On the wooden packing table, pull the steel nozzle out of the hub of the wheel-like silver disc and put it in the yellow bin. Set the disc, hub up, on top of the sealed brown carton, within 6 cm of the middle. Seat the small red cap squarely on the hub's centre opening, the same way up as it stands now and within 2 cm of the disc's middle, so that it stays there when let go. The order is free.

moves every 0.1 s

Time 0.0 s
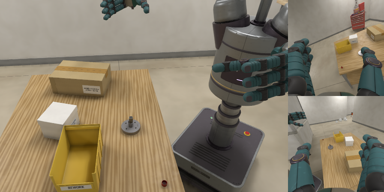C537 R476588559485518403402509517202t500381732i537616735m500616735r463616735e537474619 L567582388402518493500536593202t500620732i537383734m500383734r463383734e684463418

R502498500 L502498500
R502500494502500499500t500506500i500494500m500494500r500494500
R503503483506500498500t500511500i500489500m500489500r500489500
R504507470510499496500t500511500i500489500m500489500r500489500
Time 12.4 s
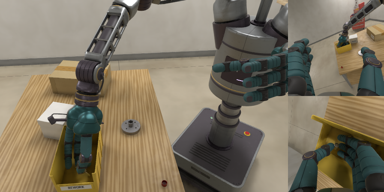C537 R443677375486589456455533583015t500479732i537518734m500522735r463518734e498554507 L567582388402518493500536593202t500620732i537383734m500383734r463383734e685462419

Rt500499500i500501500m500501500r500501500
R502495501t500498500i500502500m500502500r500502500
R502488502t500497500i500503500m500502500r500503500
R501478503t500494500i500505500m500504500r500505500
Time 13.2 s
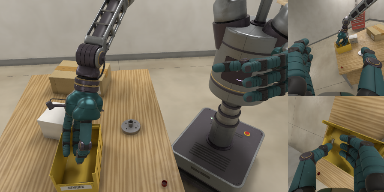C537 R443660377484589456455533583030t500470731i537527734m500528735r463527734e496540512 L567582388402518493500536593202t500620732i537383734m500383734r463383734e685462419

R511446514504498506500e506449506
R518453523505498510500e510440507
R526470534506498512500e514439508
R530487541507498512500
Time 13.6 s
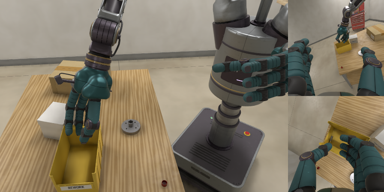C537 R450642386473588460449522583030t500470732i537527734m500528735r463528735e500514517 L567582388402518493500536593202t500620732i537383734m500383734r463383734e685462419

R530502542507498510500
R528509537506498509500
R523513531506499508500
R517512524505499506500
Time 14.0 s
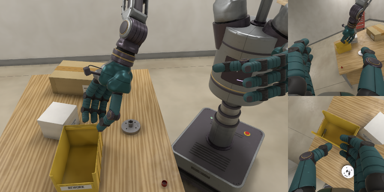C537 R461645401462585464444509582030t500470732i537527734m500528735r463528735e507499518 L567582388402518493500536593202t500620732i537383734m500383734r463383734e685462418

R510507514504500503500
R504502506
hold
hold
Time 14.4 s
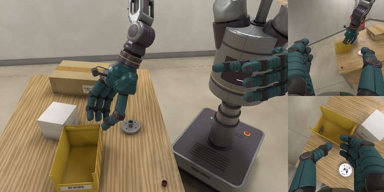C537 R463647405459585467444505583030t500470732i537527734m500528735r463528735e507498517 L567582388402518493500536593202t500620732i537383734m500383734r463383734e685462419

hold
hold
Rt500496502i500508503m500504502r500507502
Rt500479506i500529507m500525506r500528506
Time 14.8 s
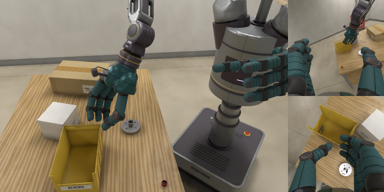C537 R463647405460585467444505583031t500469732i537528735m500529735r463529735e507498517 L567582388402518493500536593202t500620732i537383734m500383734r463383734e685462419

Rt500443508i500578504m500554507r500577504
Rt500424502i500607484m500573501r500608485
Rt500434496i500594474m500560495r500595474
Rt500459492m500540492
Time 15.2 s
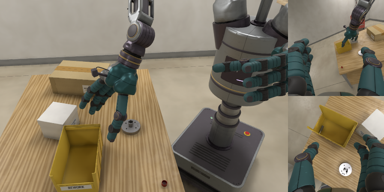C537 R463647405459585468444505583149t500412741i537616735m500589742r463617736e507498517 L567582388402518493500536593202t500620732i537383734m500383734r463383734e685462419

Rt500478493i500525485r500523486
Rt500488495i500516488r500518486
Rt500491497i500513490
Rt500497498
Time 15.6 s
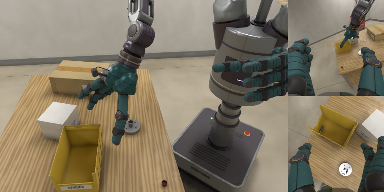C537 R463647405459585467444505583202t500382733i537658712m500616735r463659711e507498517 L567582388402518493500536593202t500620732i537383734m500383734r463383734e685462419

R503501505500500501500t500506500m500495500
R509505513501500502500t500513500m500489500
R516510522501500503500t500512500m500489500
R521515530501499504500t500510499m500490499e496504504
